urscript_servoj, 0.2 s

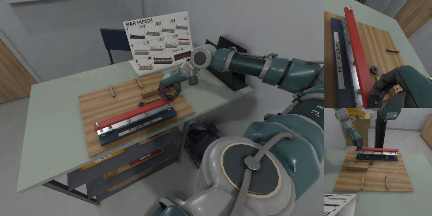R joints 85 109 -91 116 104 -50 -26, 374 -415 909, 0 0 -100, 89 45 0, 21, tips 15 28 124, 25 63 126, 7 65 125, -10 41 59, -21 40 53. Torso joints 631. Base. Camera 103 -62 1349, 43 -48 -76, -75 -67 0
servoj([1.4796, 1.9003, -1.5841, 2.0285, 1.8166, -0.8694, -0.4474])
rq_move(200)
set_thumb([0.015, 0.028, 0.124])
set_index([0.025, 0.063, 0.126])
set_middle([0.007, 0.065, 0.125])
set_ring([-0.010, 0.041, 0.059])
set_little([-0.021, 0.040, 0.053])
set_torso([0.631])
set_base([0.000, 0.000, 0.0000])

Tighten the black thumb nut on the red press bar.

servoj([1.3954, 1.9409, -1.5323, 2.1563, 1.4709, -0.7908, 0.1382])
rq_move(239)
set_thumb([0.017, 0.042, 0.120])
set_index([0.023, 0.054, 0.123])
set_middle([0.006, 0.056, 0.122])
set_ring([-0.010, 0.042, 0.057])
set_little([-0.021, 0.041, 0.052])
set_base([0.000, 0.000, -0.0002])
